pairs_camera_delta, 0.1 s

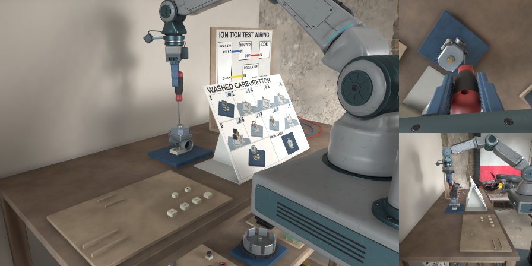R -81 -174 1075, 1 95 30, 3 -30 95, 31. Base. Camera 407, 0 -96 -30

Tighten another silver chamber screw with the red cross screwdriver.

position x=+1 y=+5 z=+7 rotation rx=-0.5 ry=+28.6 rz=+8.9 grip=-9 | base forward=+0 left=+0 turn_left=+0.0
